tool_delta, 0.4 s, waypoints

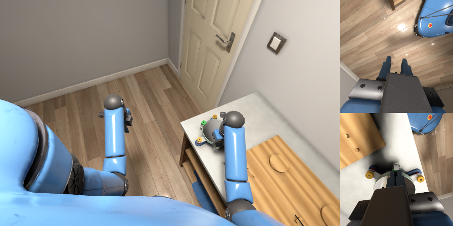R 246 757 323, 0 100 0, -98 0 -18, 7. L -225 754 412, 3 100 3, -21 4 -98, 30. Base. Camera 852, 0 83 56, 100 0 0

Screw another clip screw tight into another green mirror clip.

R500500500500500500510 L500500500 B500500500
